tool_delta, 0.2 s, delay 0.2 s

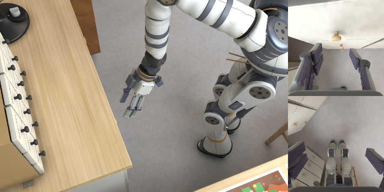R 32 777 911, 0 100 0, 40 0 91, 120. L -60 1014 572, -42 86 -29, -36 14 92, 60. Camera 1739, 0 86 52, 100 0 0

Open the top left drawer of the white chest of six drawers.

R500500500500500500501 L504502541500500500492
